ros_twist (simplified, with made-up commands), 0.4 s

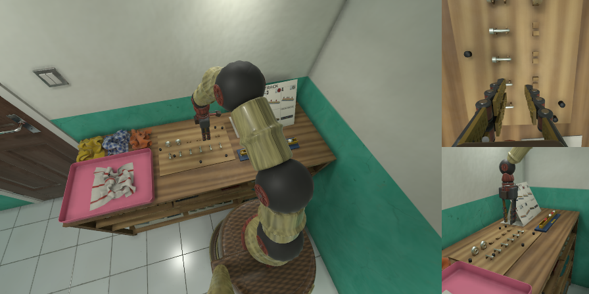R 624 119 122, 0 -1 -100, 100 0 0, 32. Base. Camera 45 176 931, 50 -13 -85, -25 -97 0

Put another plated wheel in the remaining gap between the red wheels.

twist: {linear: {x: 0.061, y: 0.212, z: -0.007}, angular: {x: 0.00, y: 0.00, z: 0.00}}
gripper: {position: 0.032}
cmd_vel: {linear: {x: 0.000, y: 0.000}, angular: {z: 0.000}}
